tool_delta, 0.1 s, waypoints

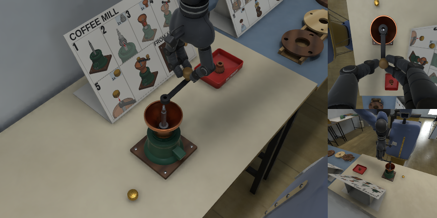R 63 617 635, 0 100 0, -71 0 70, 13, tips 0 -18 176, 15 18 178, -15 17 177. Camera 873, 0 77 64, 100 0 0

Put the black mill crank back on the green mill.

R502499500500500500487t500518492i500485494m500486494
